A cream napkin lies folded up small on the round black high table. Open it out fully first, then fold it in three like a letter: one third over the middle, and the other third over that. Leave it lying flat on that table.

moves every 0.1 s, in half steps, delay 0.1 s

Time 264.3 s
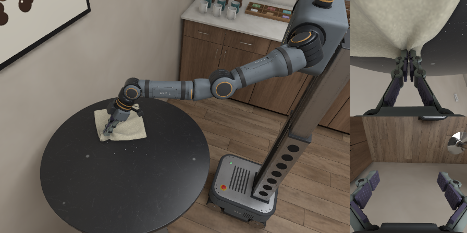C547 R594623596500600500462500407106e673551580 L444698414451585480538500407002e553645426

L519454507
hold
hold
hold
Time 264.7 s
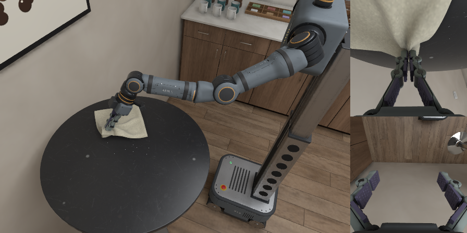C547 R595623596500600500462500407106e673551580 L446693415451585481538500407002e555648425

hold
hold
hold
hold
hold
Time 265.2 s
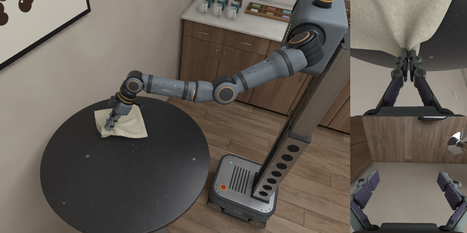C547 R594623596500600500462500407106e673551580 L445693415451585480538500407002e555648425

L503496499
hold
hold
L503496499
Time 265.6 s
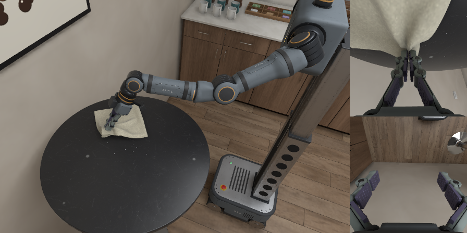C547 R594623596500600500462500407106e673551580 L445693415451585480538500407002e555648425

hold
hold
L516472505502500494500
L526446512504500486500
L536424518508500479500
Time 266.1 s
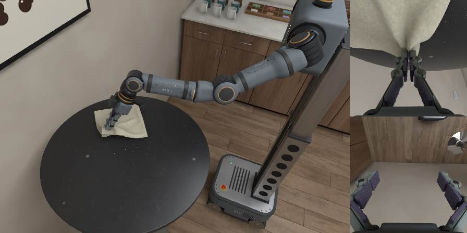C547 R594623596500600500462500407106e673551580 L446691415452586481538500407002e555648425

L538418519510500478500
L530436517507500481500
L520460510
hold
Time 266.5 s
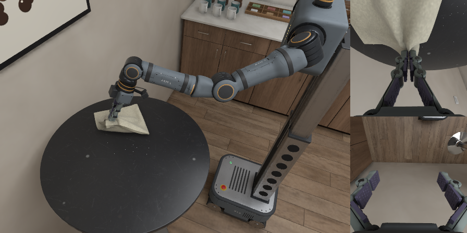C547 R594623596500600500462500407106e673551580 L451680418461591484538500407002e553644425

hold
L504496500
hold
L503500499
L495518492500500504500
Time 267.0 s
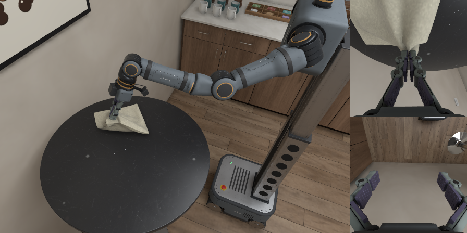C547 R594623596500600500462500407106e673551580 L451679418462591485538500407002e553643425

L485538483496500509500
L477556476494500513500
L475564472493500515500
L477564473493500515500
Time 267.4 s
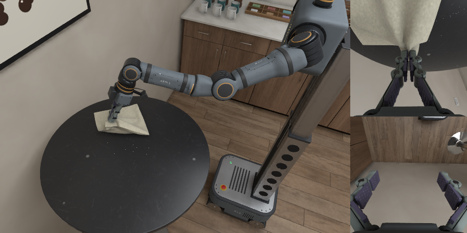C547 R594623596500600500462500407106e673551580 L448685416459590483538500407002e553644425

L479560477496500514500
L483558482496500514500
L487552487495500511500
L492538490
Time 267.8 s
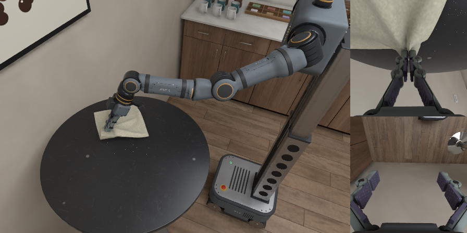C547 R594623596500600500462500407106e673551580 L445695413453586481538500407002e553644426

hold
hold
hold
hold
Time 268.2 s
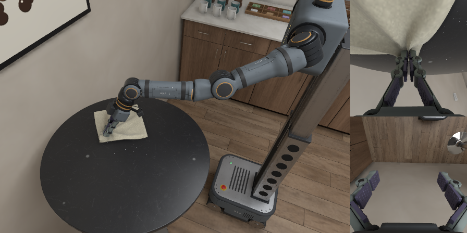C547 R594623596500600500462500407106e673551580 L443699412451585480538500407002e553644426

hold
L506502494
L508506491502500501510
L509506489502500501507
L509506489500500500520
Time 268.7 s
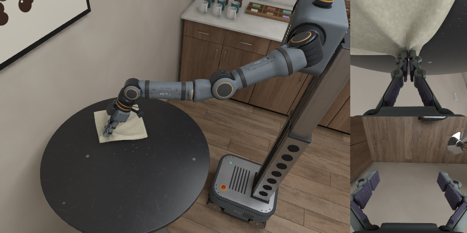C547 R594623596500600500462500407106e673551580 L443699411451585480538500407002e553644426

hold
L506500494500500500500
hold
hold
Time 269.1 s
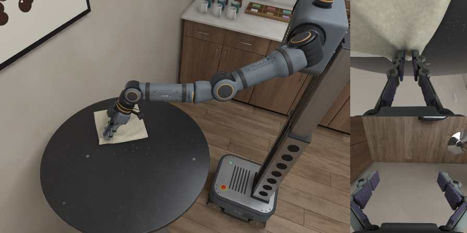C547 R594623596500600500462500407106e673551580 L444700410451585480538500407019e553644425

hold
L504496500
L504490500
L504482500
L504482500
hold
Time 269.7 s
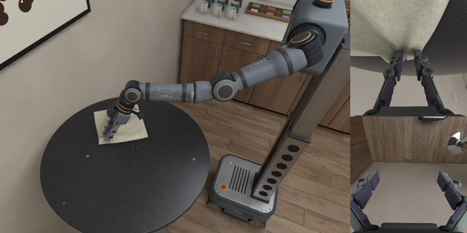C547 R594623596500600500462500407106e673551580 L444700410451585480538500407022e553645425

hold
hold
hold
L506482506501500498505
L507468512502500497510
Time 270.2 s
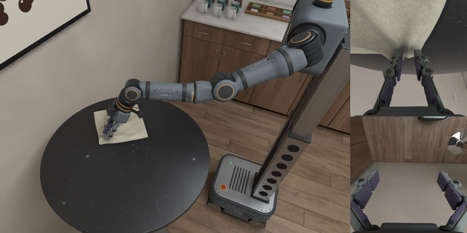C547 R594623596500600500462500407106e673551580 L444698410451585480538500407022e553645425

L508456517
L507454519502500494500
L506464516
L505476510
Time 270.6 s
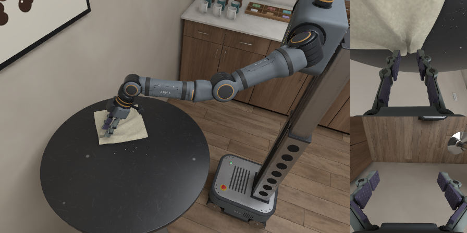C547 R594623596500600500462500407106e673551580 L444693412453586481538500407032e553644425

hold
hold
hold
hold
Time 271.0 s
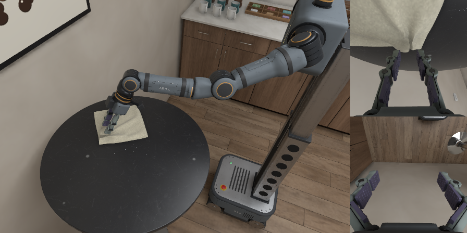C547 R594623596500600500462500407106e673551580 L444691413454587481538500407032e553643425

L493508500495500511522
L481520500492500521538
L475534503489500528500
L475542503489500528500
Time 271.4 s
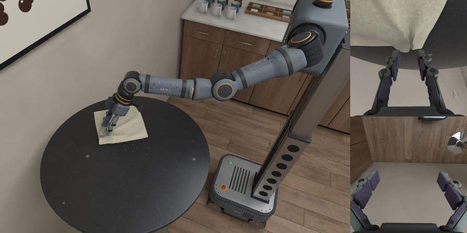C547 R594623596500600500462500407106e673551580 L443693413450584479538500407037e553644426

L482546503
L492544502496500514516
L497536501
L503530499500500504507
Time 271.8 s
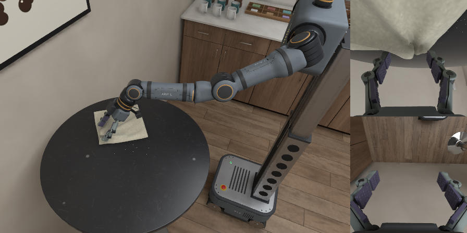C547 R594623596500600500462500407106e673551580 L439700413441577476538500407071e554647428

L505520496
L504510493500500500508
L504506491
L504504491500500500507
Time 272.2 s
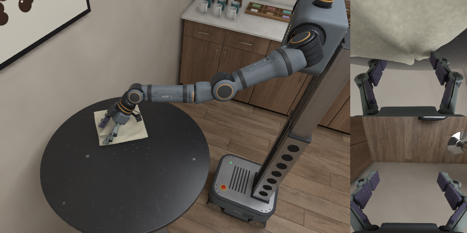C547 R594623596500600500462500407106e673551580 L439703413440577476538500407084e554647428

L504504491
L504504491500500500506
L502504489
L502502489500500500504
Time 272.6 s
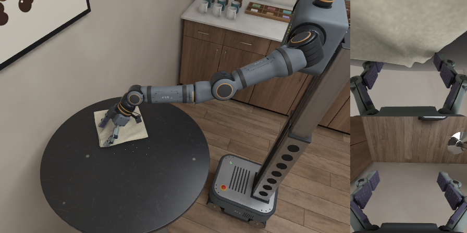C547 R594623596500600500462500407106e673551580 L439704412441577476538500407095e554646428

L505498492
L509488494500500500490
L515474495499500497491
L523460498502500494469
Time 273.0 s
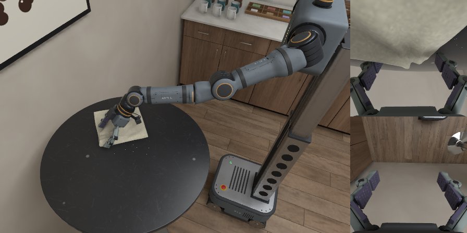C547 R594623596500600500462500407106e673551580 L439704410441577476538500407098e553645427

L534452498506500487500
L544454498507500481460
L551454495510500478460
L549458494511502476467
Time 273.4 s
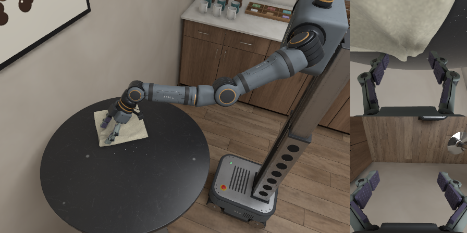C547 R594623596500600500462500407106e673551580 L444697410447582478538500407065e557650423

L538470496
L524482496506500487500
hold
hold
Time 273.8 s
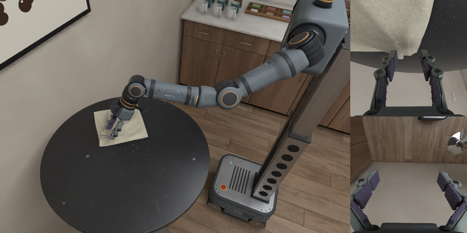C547 R594623596500600500462500407106e673551580 L449694409453586481537500407045e557650420

L504496500
hold
L501496503499500502519
L481502507495500511500
L461508513490500522531
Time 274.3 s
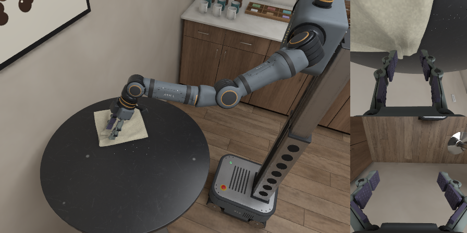C547 R594623596500600500462500407106e673551580 L449693409454587481538500407046e557649421

L449518517489500528500
L450526518489500528500
L465532513
L482538510
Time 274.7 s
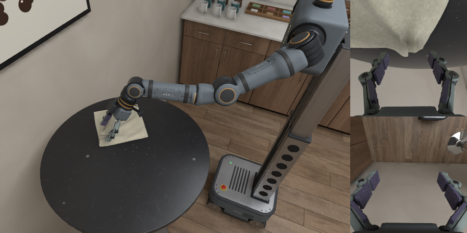C547 R594623596500600500462500407106e673551580 L441696411444579477538500408076e555648426

L495536504
L502530501
L504520500
L504510500
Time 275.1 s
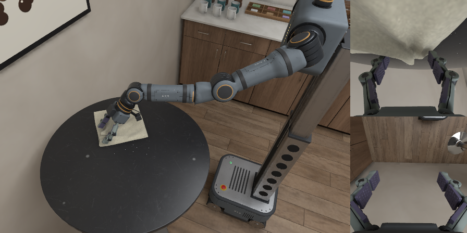C547 R594623596500600500462500407106e673551580 L439702412441577476538500408076e554647428

hold
hold
hold
hold
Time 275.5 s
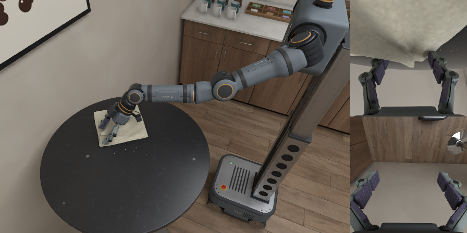C547 R595623596500600500462500407106e673551580 L439702412440577476538500407076e554647428

L503504499500500500507
L503506499500500500511
L501506498
L501508498500500500516
L499506497
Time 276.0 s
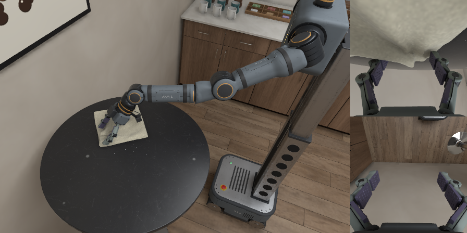C547 R594623596500600500462500407106e673551580 L439703412440576476538500407091e554646428

L499504497500500500505
hold
L504502498
hold
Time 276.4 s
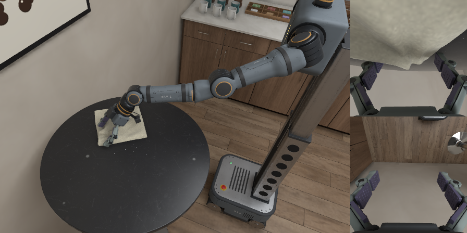C547 R594623596500600500462500407106e673551580 L438704412440576476538501407096e553644429

hold
hold
hold
L507486500
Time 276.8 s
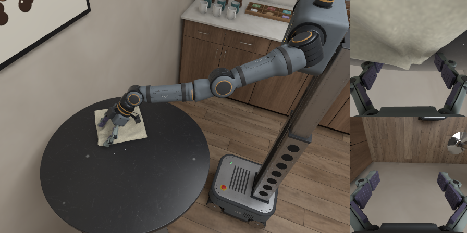C547 R594623596500600500462500407106e673551580 L438704412440576476538501407097e552644429

L513472499499500497485
L527458496502500494500
L543450492503500488467
L560448488507500481500
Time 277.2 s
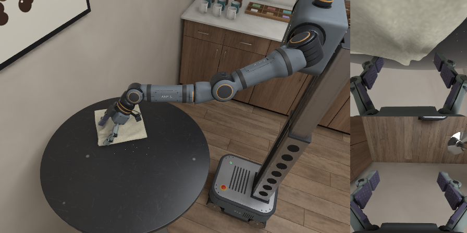C547 R594623596500600500462500407106e673551580 L441700412442578476538500407087e555649426

L568450487510500478460
L572452484512500474471
L571456486510502473500
L552466488508502479500
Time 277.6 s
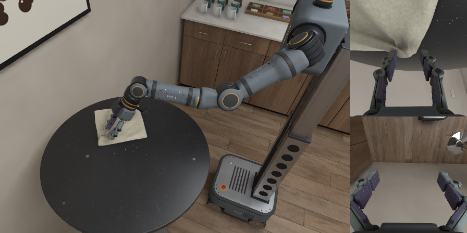C547 R595623596500600500462500407106e673551580 L449694410450584480538500408045e559652420

hold
L517490496
L508494498
hold
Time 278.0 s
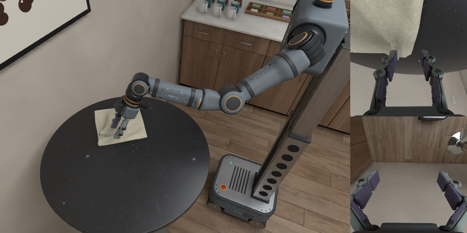C547 R594623596500600500462500407106e673551580 L454691409456588483537500407046e560652416

hold
L513508506503502488493
L522522514508506477486
L529532521513508465500
L531536522515510462487
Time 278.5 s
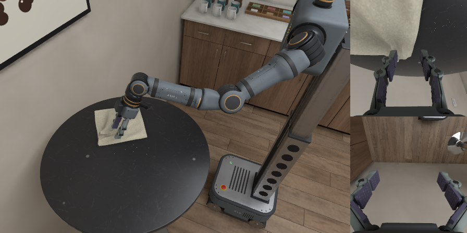C547 R594623596500600500462500407106e673551580 L456693410462591485536500407036e558649418

L526536522513508465500
L524536518510508473500
L519532512
L515526507504502491500
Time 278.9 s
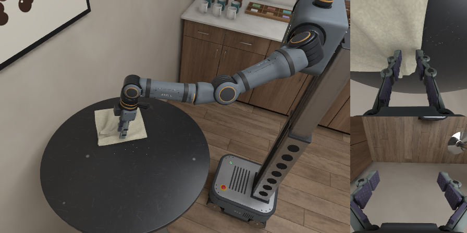C547 R594623596500600500462500407106e673551580 L459699413478597493532500405028e553643422

L509516504
hold
hold
hold
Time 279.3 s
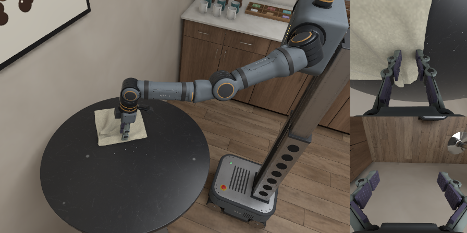C547 R594623596500600500462500407106e673551580 L460701413480598494531500405028e552641423

hold
L504498500
L504494500500500500495
hold
L503494502
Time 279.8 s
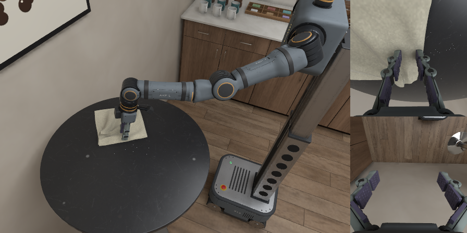C547 R594623596500600500462500407106e673551580 L460701413481598494531500405025e552642423

L502496504499500502496
L502496504499500502493
L502496504
L502496504
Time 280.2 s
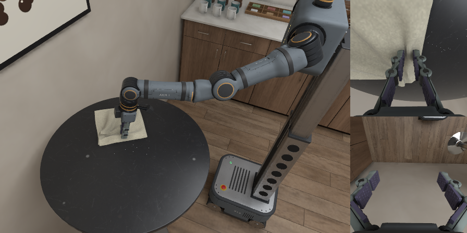C547 R594623596500600500462500407106e673551580 L460701414480598493531500405016e552642423

hold
hold
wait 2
L504498500500500500497
L504498500500500500496
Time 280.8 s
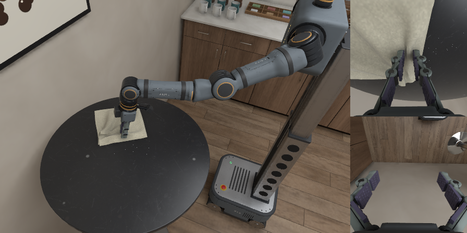C547 R594623596500600500462500407106e673551580 L459701414480598493531500405016e552642424

L504498500500500500508
hold
hold
hold
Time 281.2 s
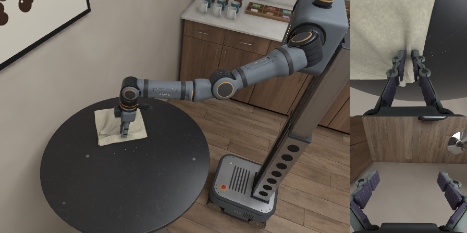C547 R594623596500600500462500407106e673551580 L459701414480598493531500405014e552641424

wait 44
L504496500500500500495
L503496502
L504496505500500500493
hold
L504498505
